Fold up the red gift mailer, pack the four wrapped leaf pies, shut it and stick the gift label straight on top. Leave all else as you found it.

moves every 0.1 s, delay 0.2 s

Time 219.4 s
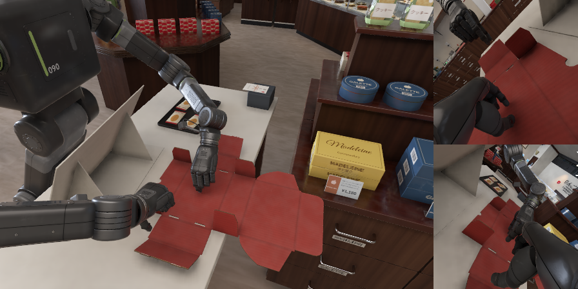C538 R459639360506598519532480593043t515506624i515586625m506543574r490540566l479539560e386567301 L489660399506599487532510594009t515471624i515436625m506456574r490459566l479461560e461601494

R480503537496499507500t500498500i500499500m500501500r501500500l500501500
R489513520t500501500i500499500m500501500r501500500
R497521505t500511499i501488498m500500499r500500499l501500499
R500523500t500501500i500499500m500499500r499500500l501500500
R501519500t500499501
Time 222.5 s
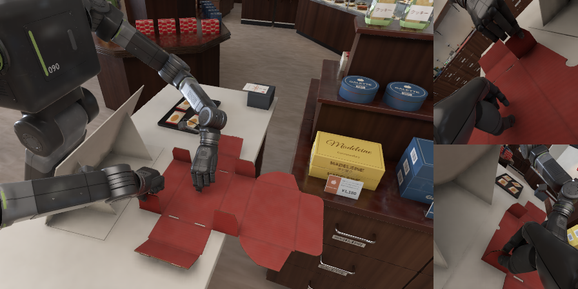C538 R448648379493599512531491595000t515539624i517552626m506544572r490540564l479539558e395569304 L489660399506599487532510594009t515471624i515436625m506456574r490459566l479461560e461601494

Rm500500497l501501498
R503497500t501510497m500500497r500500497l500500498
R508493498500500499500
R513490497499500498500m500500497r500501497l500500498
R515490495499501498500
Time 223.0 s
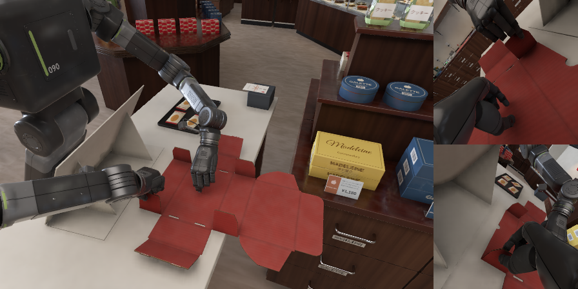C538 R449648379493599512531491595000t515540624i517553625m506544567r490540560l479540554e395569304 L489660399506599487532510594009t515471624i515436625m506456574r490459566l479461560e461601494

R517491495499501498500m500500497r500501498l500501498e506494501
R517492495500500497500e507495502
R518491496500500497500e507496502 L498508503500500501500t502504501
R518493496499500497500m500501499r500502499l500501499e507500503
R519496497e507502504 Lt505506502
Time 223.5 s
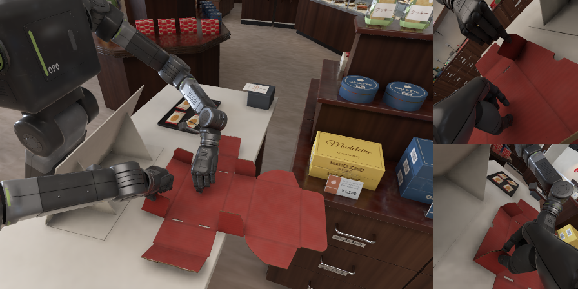C538 R457645376497599510531491595000t515539625i517553625m506544564r490541557l478541552e397567305 L489660398506599487532511594006t511467623i515436625m506456574r490459566l479461560e461601493

R518499497499501497500e508503505 Lt507507502
R518501496499501497500e507505505 Lt508508503
R517504496499500497500e508505505 L497507503t509508502
R516508496499500498500 Lt510509503
R516511495499501498500 Lt511509502
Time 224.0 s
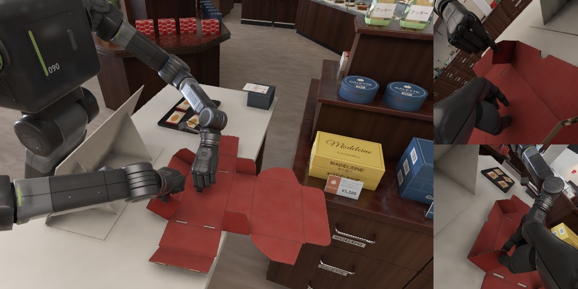C538 R466644373501600509532491594000t516539624i517553625m506545563r490543556l478542551e401568306 L489660398506599487532511594006t510468623i515436625m506456574r490459566l479461560e461601493

R514514494499501498500 Lt512509502
R513517494499500497500 Lt512510502
R509516495 Lt512510502
R503512497t504509497 Lt512510502
R498508499
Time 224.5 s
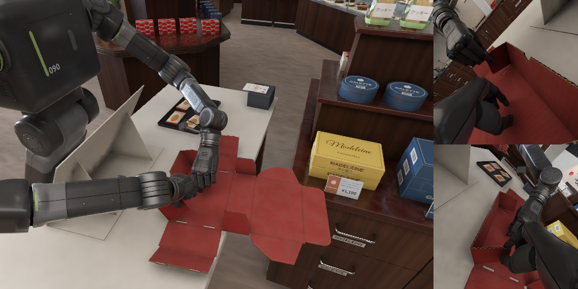C538 R475648371506599508531490594000t513541624i517553625m506545563r490543556l478542551e405571309 L489660398506599486532511594007t513469624i515436625m506456574r490459566l479461560e461602493

R496508500 Lt512510502
Lt511510502
Rt506508497 Lt511511502
hold
R496506499499500501500
hold
Lt510511502
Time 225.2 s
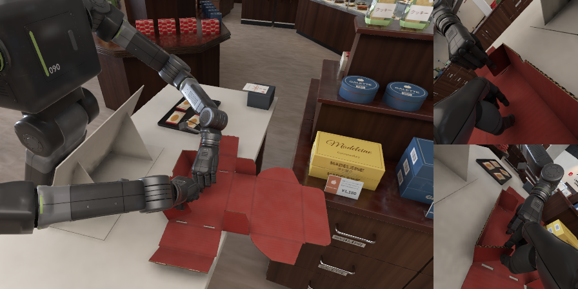C538 R476649371507599508531490594000t513542623i517553625m506545563r490543556l478542551e405573310 L489660398506599486532511594008t515470624i515436625m506456574r490459566l479461560e461602493

hold
R497507499t507508498
R499510497
R500512496 Lt509511502
R501513495
R501512496
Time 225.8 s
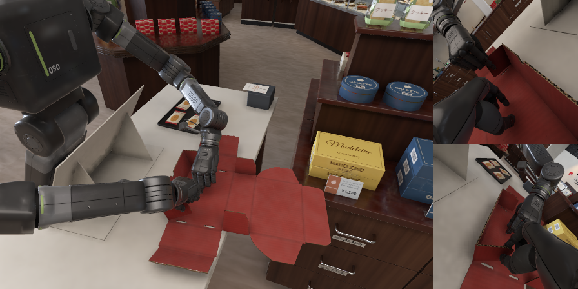C538 R476650370507599508532490594000t513542623i517553625m506545563r490543556l478542551e406573311 L489660398506599486532511594009t516471624i515436625m506456574r490459566l479461560e461601493

R500512496
R498511498 Lt508511502
hold
R495506500t507509497
Lt507510502
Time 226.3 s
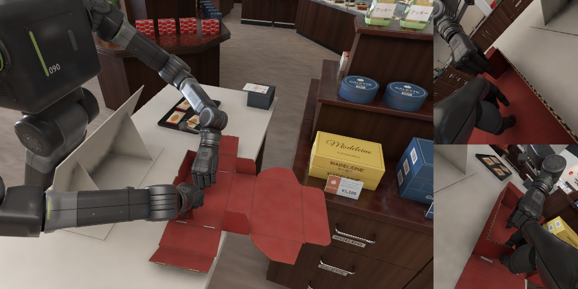C538 R479654368507599508532490594000t514541624i517553625m506545563r490543556l478542551e407576312 L489660398506599486532511594010t516471625i515436625m506456574r490459566l479461560e461601493

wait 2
R496506501t504505498i501494498
R496504501t500501500i500499500 Lt507510501
R497502500t500499500i500501500 Lt506510501
R498497500t500499500i500501500
R501484500t501498500i500502500e501488496
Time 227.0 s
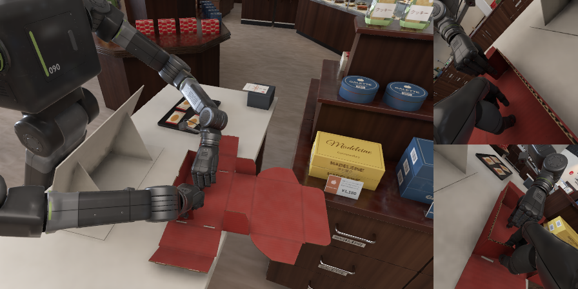C538 R479654368506599508532491594000t514540624i517554626m506545563r490543556l478542551e407576313 L489660398506599487532511594010t516471625i515436625m506456574r490459566l479461560e461601493

R503469500t500498500i499503500e501480493 Lt506510502
R504460500t500492500i498508500m500500502r500498502l500499501e499478492 L497511505
R505461499499500499500t500486500i498513499m500499507r500498506l501498505e499480493 L497513505t505510502
R519476496499499495500t501484501i499516500m500500505r500500505l500499504e506491501 L496514505
R535493493499498490500m500497505r500500503l500499503e512504509 L496516505
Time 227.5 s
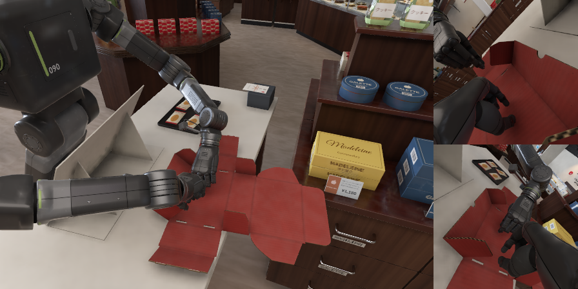C538 R480641368506600507532491594004t514534624i516561626m506545564r490541557l478541552e407569310 L489660398506599487532511594010t516471624i515436625m506456574r490459566l479461560e461601493

R543501492499497488500t500494500m500498504r500500502l500500502e515511514 Lt505510502
R544502491498497487500m500500505e516512516
R542503491498498487500r500500502l501500502e515511516
R541504491498498487500r500500502
R542504491498498487500l500500502 Lt504510502
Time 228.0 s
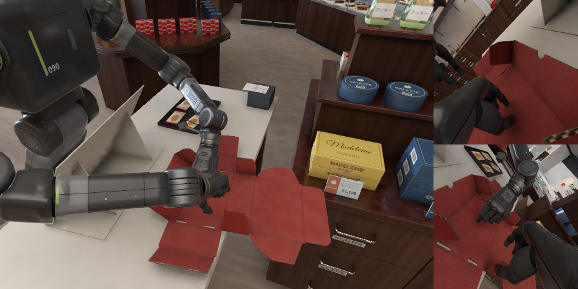C538 R499637363525597505526488596024t515520624i515574626m506543573r490541563l478540557e413570315 L489660398506599487531511594009t516471624i515436625m506456574r490459566l479461560e461601493

R540504493499498488500r500500502
R525512496499499492500l500500501
R510520498r500499501
R502522499
R501521501
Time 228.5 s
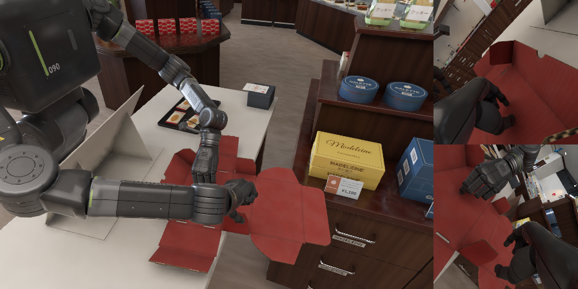C538 R517642359541591504520486597024t515520624i515574626m506543574r490541565l478540559e422578326 L489660398506599487531511594009t516470624i515436625m506456574r490459566l479461560e461601493

R501513501 Lt503511502
hold
hold
hold
Rt500503500i500497500
Rt500505500i500494500
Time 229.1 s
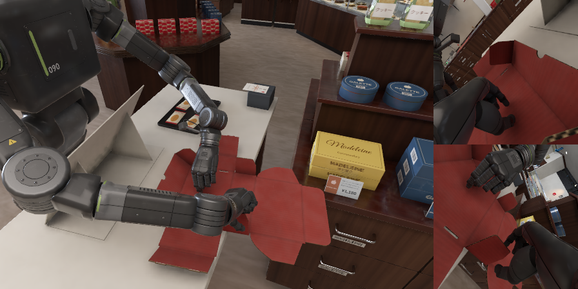C538 R518649359542591504520486597024t515520624i515574626m506543574r490540566l478540559e423582331 L489660398506599487531511594009t516470624i515436625m506456574r490459566l479461560e461601493

hold
Rt500504500i500494500
Rt500504500i500494500
Rt500504500i500494500 Lt503510501
Rt500504500i500494500
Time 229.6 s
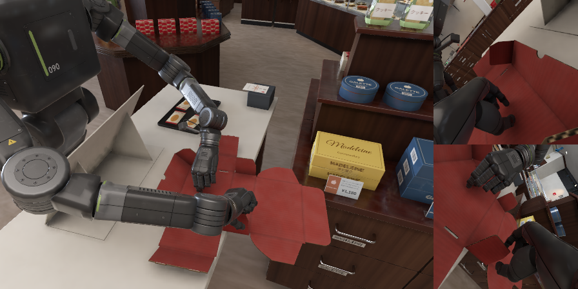C538 R518649359542591504521486597015t515525624i515567626m506543574r490540566l478540559e423582330 L489660398506599487531511594009t515471624i515436625m506456574r490459566l479461560e461601493

Rt500504500i500494500
Rt500504500i501494500
Rt500504500i501493500 Lt503510503
Rt500505500i501494500
Rt500505500i501494499
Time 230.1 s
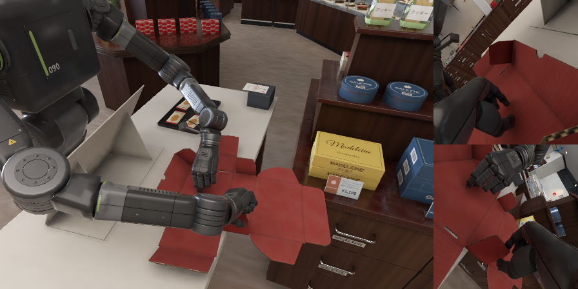C538 R518649359542591504521486597004t515531624i516558626m506543574r490540566l478540559e423582330 L489660398506599487531511594009t515470623i515436625m506456574r490459566l479461560e461601493

Rt500505500
Rt500505500 Lt503510503
Rt500502499i500497499 Lt503509503
Rt500506498i501492498m500500499r500500499l501500499
Rt501509496i502488495m500500497r500500497l501500497
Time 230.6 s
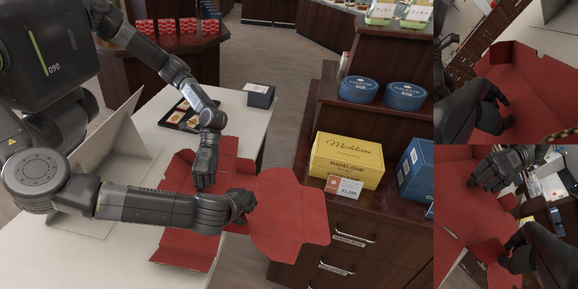C538 R518649359542591504521486597000t515537625i517552626m506543574r490540566l478540559e423582330 L489660398506599487531511594009t515470624i515436625m506456574r490459566l479461560e461601493

Rt501511496
Rt501512496i502489496m500500497r500500497l500500498
Rm500500497r500500497l500500498
Rm500500497l500500498
Rm500500497r500500497l500501498
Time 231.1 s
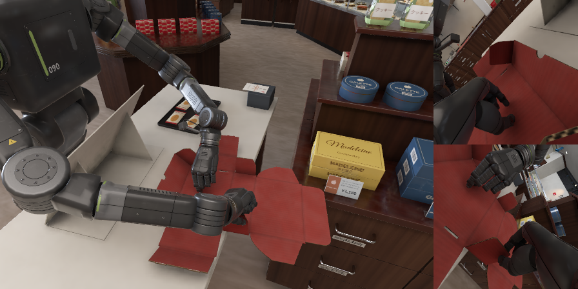C538 R518649359542591504521486597000t515537624i518551625m506544570r491540562l479540556e423582331 L489660398506599487531510594009t515470624i515436625m506456574r490459566l479461560e461601493

Lt503510502
R499499500m500500497r500501497l500501498 Lt502510502
R494495501
R488491501500500499500m500500497l500501498e488492481 Lt502511502
R484489501t502512497m500501498r499501499
R482491503
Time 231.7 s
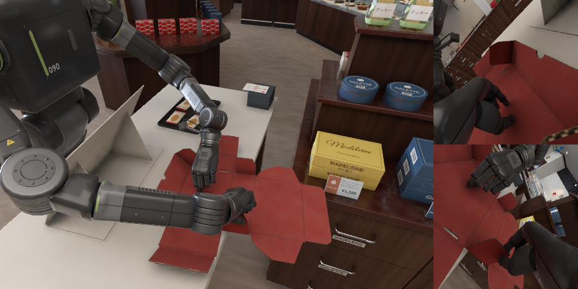C538 R517648359542591504521486597000t515537624i518550625m507544565r491541558l478541552e422582329 L489660398506599487531511594009t515470624i515436625m506456574r490459566l479461560e461601493

R481493504
R480495505500500500500t504511496r500502499
R480498504
R480500504500499500500 Lt502510501
R480502503
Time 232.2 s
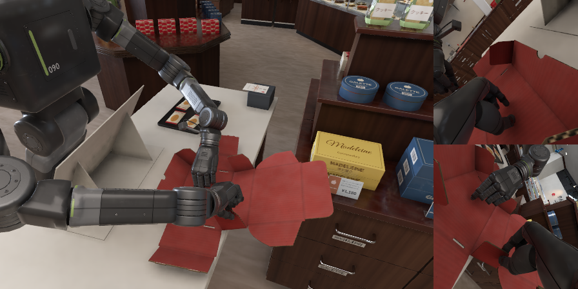C538 R509644360544590503521487597000t513538624i518551626m507545563r490542556l478542551e414578319 L489660398506599487531510594009t515470624i515436625m506456574r490459566l479461560e461601493

R480504503501500500500
R481506503t506511496
R481508504
R481509504e490499493 Lt502510503
R482510504499499500500
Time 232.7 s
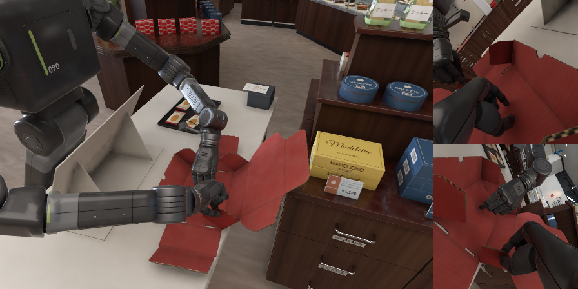C538 R499644362545589503521486597000t514538624i518551626m507545563r490543556l478542551e406578313 L489660398506599487531510594009t515470623i515436625m506456574r490459566l479461560e461601493

R484511503
R485513503500500500500
R490513502
R496512501
R500508501 Lt503509502
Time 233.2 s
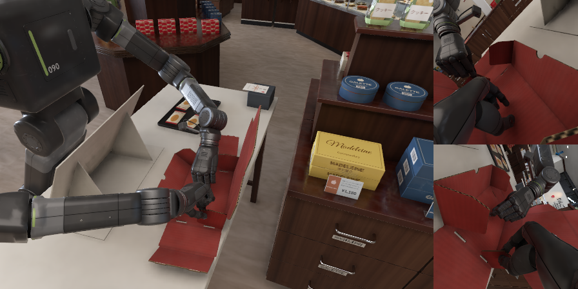C538 R491648363546589503520486597000t515538624i518551626m507545563r490543556l478542551e401578311 L489660398506599487531510594009t515470624i515436625m506456574r490459566l479461560e461601493

hold
Rt504510497
R502504499
L498512504t504513502i500496500
R502506499 L498494504t504520502i500490500
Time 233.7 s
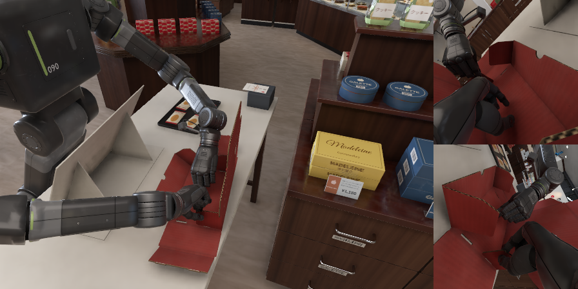C538 R489651364546589503520486597000t516538624i518551626m507545563r490543556l478542551e400580311 L489660398506599487531510594009t514470624i515436625m506456574r490459566l479461560e461601493

R503508499 L499474505t505523501e507489512
R502508500 L501454502t502514500e512482513
R500507500 L499449503t498497499e512481512
R499507500 L495462516501498504500t497491499
L490479530503496509500t498491499
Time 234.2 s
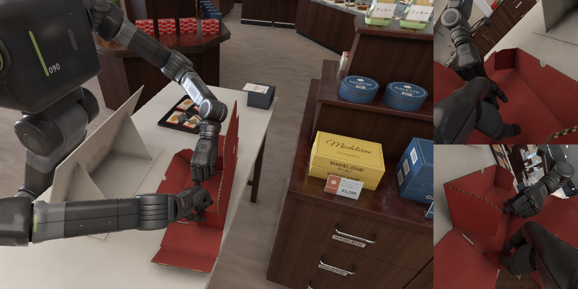C538 R490652364546589503521486597000t517538624i518551626m507545563r490543556l478542551e401581311 L489650399505599487531510594034t518491625i515427625m506456574r490459566l479461560e464597496

L487486539503496511500
L486486541503496511500t499498500
L487486541504496511500
L489488538504496511500
L493503523502498507500
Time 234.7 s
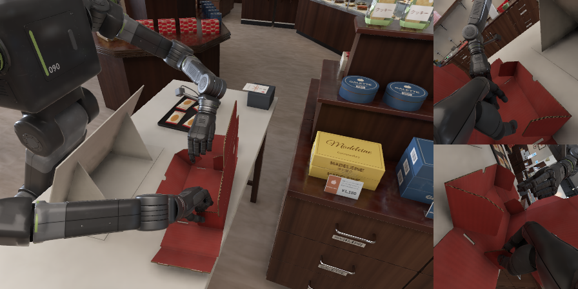C538 R490652364546589503520486597000t517538624i518551626m507545563r490543556l478542551e401581312 L484637414493599491524510596025t515481624i515426625m506456574r490459566l479461560e464592511

L497519508
L499527500
L500525499
L500515500
L499505500
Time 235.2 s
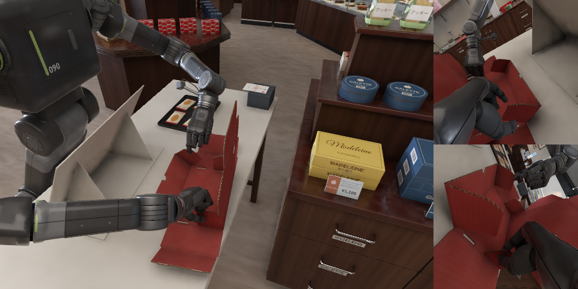C538 R490652364546589503521486597000t517538624i518551626m507545563r490543556l478542551e401581312 L480641425483598494520509598025t515481624i515426625m506456574r490459566l479461560e460592518

hold
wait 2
Rt502509497i501488495
hold
L501500499
hold
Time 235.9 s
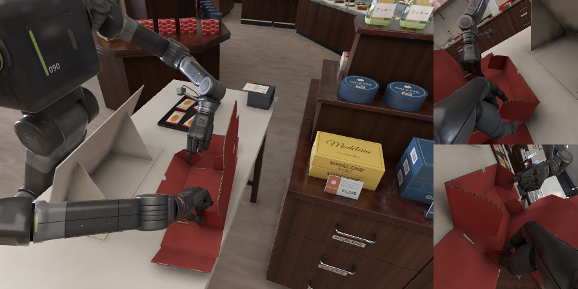C538 R490653364546589503521486597000t517538624i518551626m507545563r490543556l478542551e401581312 L480645424483598494520509598025t515481624i515426625m506456574r490459566l479461560e459594517

hold
hold
Lt500495500i499504500
hold
Lt500495500i500505500
Lt500495500i500505500
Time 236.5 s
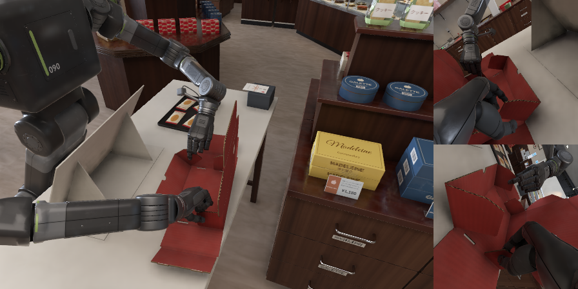C538 R490653364546589503520486597000t516538624i517551625m507545563r490543556l478542551e401581312 L480645424483598494520509598023t515480624i515427625m506456574r490459566l479461560e459594517

Lt500496500i500505500
Lt500496500i500505500
Lt500495500i500505500
Lt500495500i500505500
Lt500495500i501506500
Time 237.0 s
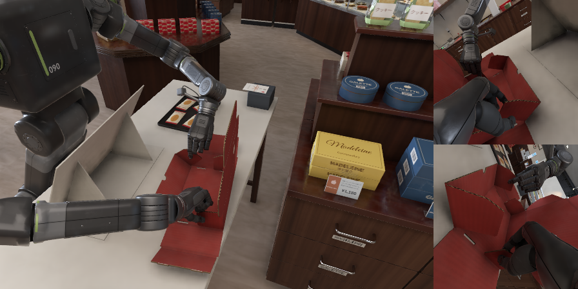C538 R490653364546589503520486597000t516538624i517551625m507545563r490543556l478542551e401581312 L480645424483598494520509598012t515472625i515434626m506457574r490459566l479461560e459594517

L499499500t500495500i501506500
Lt500495500i501506500
Lt500495500i501506500
Lt500495500i501506500
Lt500495500
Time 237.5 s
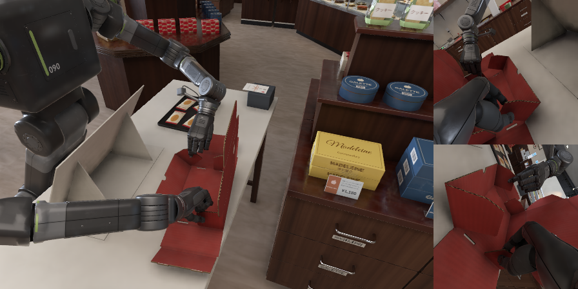C538 R490653364546589503520486597000t516538624i517551625m507545563r490543556l478542551e401581312 L480645424483598494520509598000t515465625i516443626m506457574r490459566l479461560e459594517

Lt500498499
Lt501493497i501508497m500500499r500500499l500500499
Lt501489496i502513495m500500497r500500497l500500497
Lt501486495i502513495l501500497
Lm500500497r500500497
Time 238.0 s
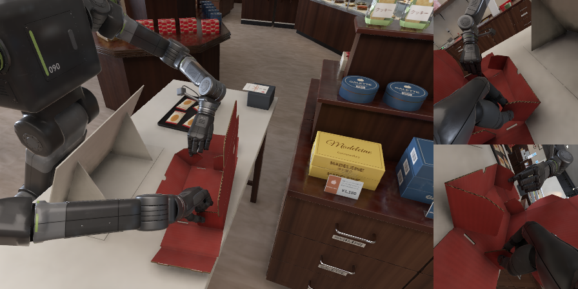C538 R490653364546589503520486597000t516538624i517551625m507545563r490543556l478542551e401581312 L480645424483598494520509598000t515462625i517447626m506456574r490459566l479461560e459594517

L502500500500500501500m500500497r500500497l501499497
L506502500500500502500m500500497
L509504501501500502500i501513495m500500497r500500497l500500498
L511504502501500502500m500500497r500499497l500500498
L512506502501500502500
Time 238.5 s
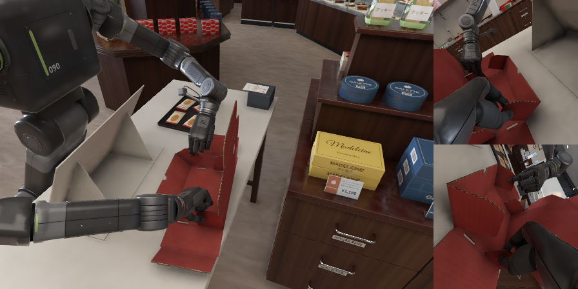C538 R490653364546589503520486597000t516538624i517551625m507545563r490543556l478542551e401581312 L481646424482598494520509598000t515460624i517448626m506456569r490460561l479460555e460594516

L512508502500500503500m500500497r500499498l500499498
L513509502500500503500
L513511503501500502500
L511511503501500502500t501488496m500499498r499499499l500499499
Rt501509498i501487495 L508510502
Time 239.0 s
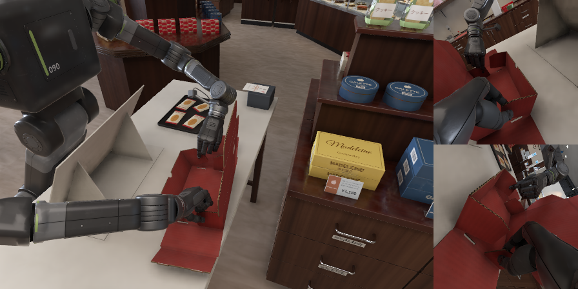C538 R490653364546589503520486597000t516538624i517551625m507545563r490543556l478542551e401581312 L488648424477597495519510598000t515460624i516448626m506456565r490459557l479459552e462594511

L505509502501501501500
L504509502501501501500
L503509501
L502508501
L501507502
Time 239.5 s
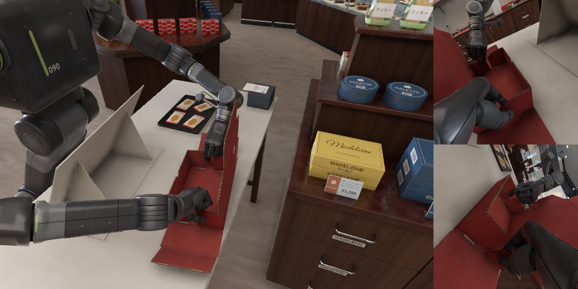C538 R490653364546589503520486597000t516538624i517550625m507545563r490543556l478542551e401581312 L492652425474596496520509598000t516460624i516447626m506455563r490458556l478458551e463595506

hold
L500506502501500501500
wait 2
Lt499488496r500501503l502500502
hold
Ll502500502
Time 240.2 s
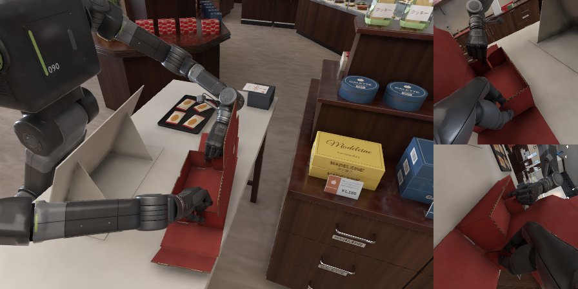C538 R490653364546589503520486597000t516537624i517550625m507545563r490543556l478542551e401581312 L493653425474597495520510597000t516460624i516447626m506455563r490458556l479459551e463596505

Lr500500503l501500502
Ll500501502
Lr500500503l500501502
Lt500488496r499500503l500501502
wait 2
R500502499t501505499i501494498
R500499499t500499500i500499500
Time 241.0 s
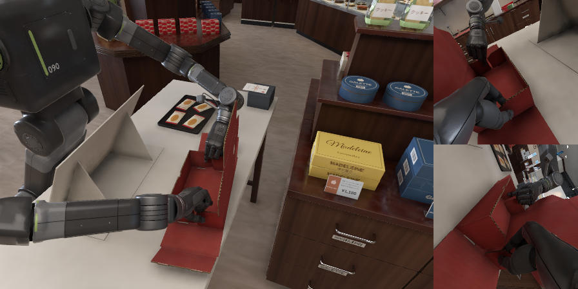C538 R490653364546589503520486597000t516537624i517550625m507545563r490543556l478542551e401581312 L493653425475597495520510598000t516460624i516447626m506455563r490459563l481461554e463596506

R500492500i500501500
R500487500t500499500i500501500
R501488500t500499499i499503500
Rt500498499i499505500
Rt500493500i498516500m500499504r500499504l500498502
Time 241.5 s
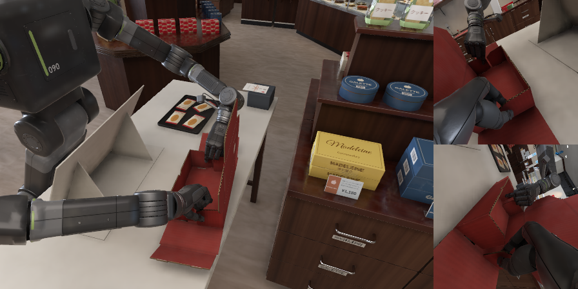C538 R490649364545589503521486597000t515534625i517550625m507545563r490543556l478542551e400579311 L493653425475597495520510597000t516460624i516447626m506455563r490459563l481461554e463596506

Rt500486500i498524498m500500506l501497503
Rt500484500i499522498m500499504r500497504l501498505
Rt500491500i500512500m500498504r500499505
Rt500498500i500503501m500500505r500499505l500500503
R500499501m500501505r500500504
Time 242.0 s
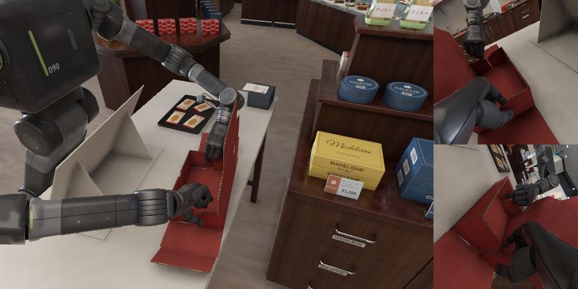C538 R490649364545589503521486597025t515519624i515574624m507544569r490540561l479539555e400579310 L493653425475597495520510597000t516460624i516447626m506455563r490459563l481461554e463596506

R500489500l500500502
R500476499e500482492
R501468500r500500501l500500502 Le502499499
R501469500
R498480494504503504500
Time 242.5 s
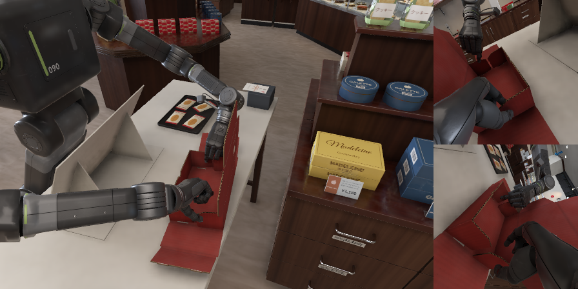C538 R490642363546589503521486597025t515519625i515575625m507544574r490540566l479539559e400575309 L493653424475597495520510597000t516460624i516447626m506455563r490459563l481461554e463596506

R494494485508508507500
R492503481511510509500
R492504479511511509500
R492504480511511510500
R492505480511511510500
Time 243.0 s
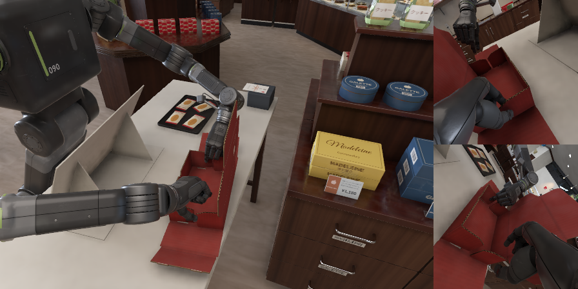C538 R487637358537592509533477592025t515519625i515575625m507544574r490540566l478539560e396572305 L493653425475597495520510597000t516460624i516447626m506455563r490459563l481461554e463595506

R492505480511511509500
R492504480511512509500
R492504481511511510500e491500497
R493505481511511510500e492500498
R493505480510511509500e492501498
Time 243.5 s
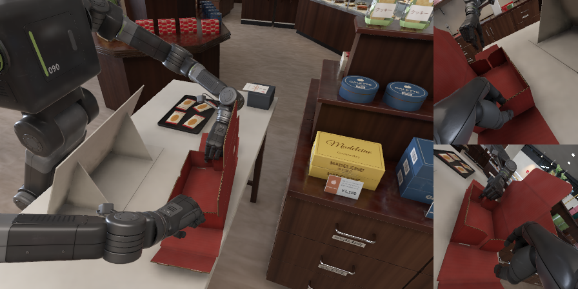C538 R482639347524594523556467576025t515519625i515575625m507544574r490540566l478539560e389574304 L493653424475597495520510597000t516460624i516447626m506455563r490459563l481461554e463595506

R492506480511511509500
R493506479511511510500
R493505479511511510500e492508501
R493505479511511509500e490510502
R492506480510511509500e490510502
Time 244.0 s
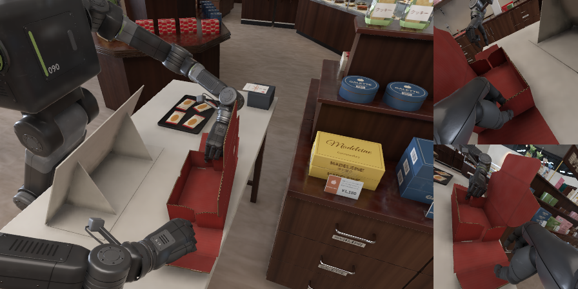C538 R478642336514591538575465556025t515519625i515575625m507544574r490540566l478539560e385575303 L493653424475597495520510597000t516460624i516447626m506455563r490459563l481461554e463595506

R492506480510511510500e491509502
R492505480511511510500e492510503
R492505481511511509500e492509503
R491506481511511509500e493508503
R490506481511511510500e493508503
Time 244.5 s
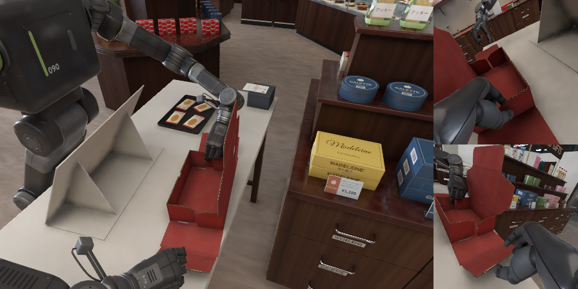C538 R473645326509584554590470532025t515519625i515575625m507544574r490540566l478539560e380581304 L493653424475597495520510597000t516460624i516447626m506455563r490459563l481461554e463595506

R490506481510511510500e494509503
R494513489508510508500e497512505
R499521500506508507500e502516509
R502526506505507506500e504520512
R502526506504507506500e504519513
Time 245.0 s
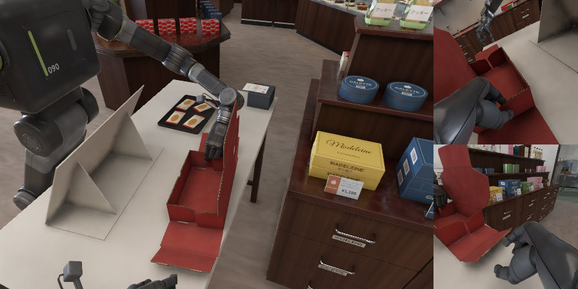C538 R468650318508574567598481509025t515519625i515575625m507544574r490540566l478539560e377586306 L493653424475597495520510597000t516460624i516447626m506455563r490459563l481461554e463595506

R502520517503505505500
R505510531504504503500
R507503538
R506500535501500500500
R504498529500497497500
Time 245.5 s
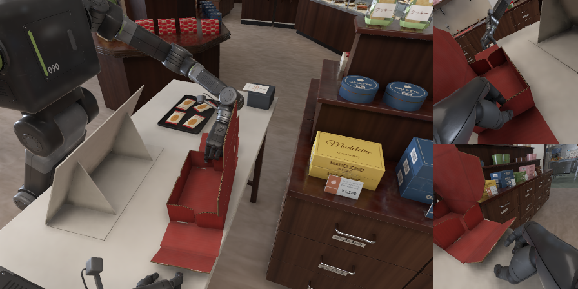C538 R470660327509569572599489498025t515519625i515575625m507544574r490540566l478539560e378594312 L493653424475597495520510597000t516460624i516447626m506455563r490459563l481461554e463595506

R504496526499496496500
R504496518499497497500
hold
R500499504i500500501
hold
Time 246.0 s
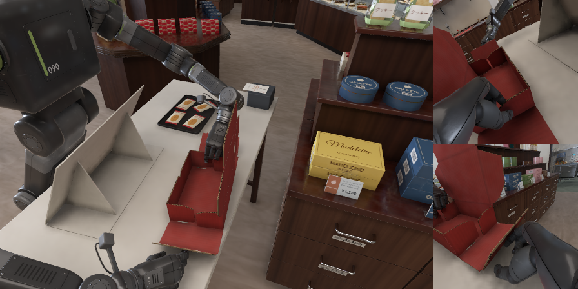C538 R472659339509569572599485502025t515519625i515574625m507544574r490540566l478539560e376596313 L493653424475597495520510597000t516460624i516447626m506455563r490459563l481461554e463595506

Ri501501501
R501499503500499499500i501502500
R502496509499496496500
R503492517498492491500
R503489519497490489500i501503501
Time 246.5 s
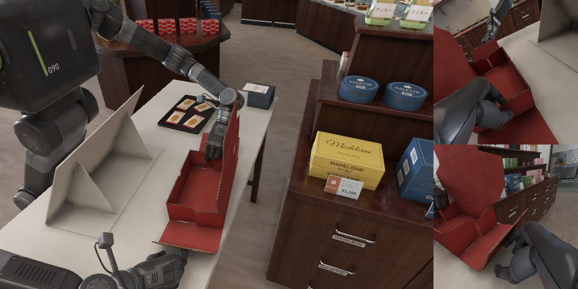C538 R472659340510569572599483503024t515519625i515572625m507544574r490540566l478539560e376596313 L493653424475597495520510597000t516460624i516447626m506455563r490459563l481461554e463595506

R501489515497490489500i501504501e503502502
R501490512498490490500i500505501e505501502
R501490511498490490500i500504500
R502490512498488488500
R502490512498487486500
